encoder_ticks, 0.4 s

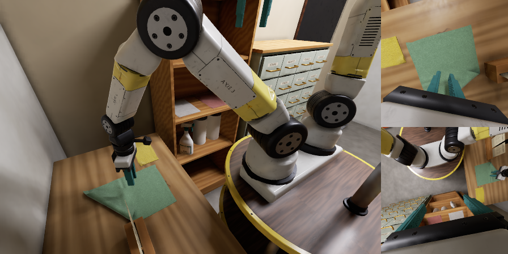R joints -39 1 6 79 -7 106 43, 355 30 1359, 0 0 -100, 0 100 0, 110. L joints 72 33 23 113 -34 33 39, 363 541 831, 0 0 -100, -89 45 0, 24. Camera -147 581 1363, 73 -44 -53, -51 -86 1
1609,2055,2114,2952,1969,3255,2535,110,2867,2422,2315,3331,1660,2427,2486,24

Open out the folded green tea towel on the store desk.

1609,2055,2114,2952,1969,3255,2535,110,2858,2436,2303,3328,1654,2417,2494,24
